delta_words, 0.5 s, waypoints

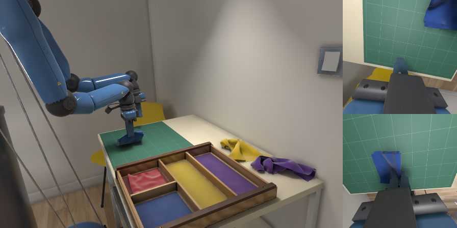R -227 420 1044, -2 100 4, 46 4 -89, 10. L -207 405 1278, 14 98 -11, -91 8 -40, 0. Base. Camera 1286, -2 31 95, 100 7 0

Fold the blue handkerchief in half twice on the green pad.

R down 22 tipaway 0 close 4 L left 1 tipaway 0
